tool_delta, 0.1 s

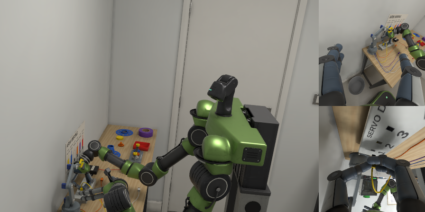R -324 988 1555, 12 78 -61, 92 14 37, 0, tips 0 -9 128, 12 -1 128, -12 14 131. L -177 731 1183, -63 39 67, 67 -14 72, 126, tips 0 75 145, 12 -74 147, -12 -74 147. Base. Camera 1046, 3 30 95, 100 -9 0

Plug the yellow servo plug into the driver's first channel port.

R505498502500500500500t500505497i500499499m500488493 L500500500
